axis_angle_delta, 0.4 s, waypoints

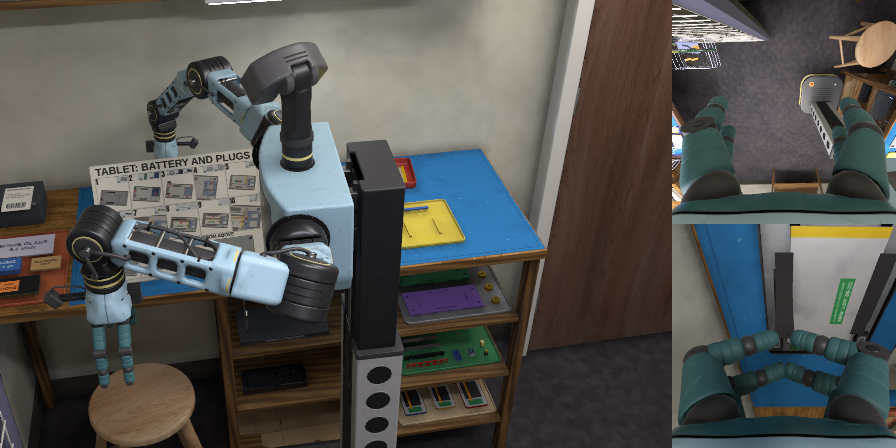R 354 -676 912, 6 0 -100, -3 100 0, 9, tips 19 -12 109, 19 13 109, -19 6 107, -19 -5 107. L 387 409 1290, 0 0 -100, 0 -100 0, 112, tips 19 66 131, 19 -66 131, -19 -66 131, -19 66 131. Base. Camera 207 1409 2227, -13 -80 -59, -99 16 1

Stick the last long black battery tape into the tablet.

right position: 0.5 0.0 -0.7; gripper: 0.0; thumb: 0.0 0.5 -0.3; index: 0.0 -0.9 -0.6; middle: 0.0 -0.6 -0.4; ring: 0.0 0.6 -0.4
left position: 0.0 0.0 0.0; rotation: -0.05 -1.00 0.03 0.1
base: 0.0 0.0 0.0
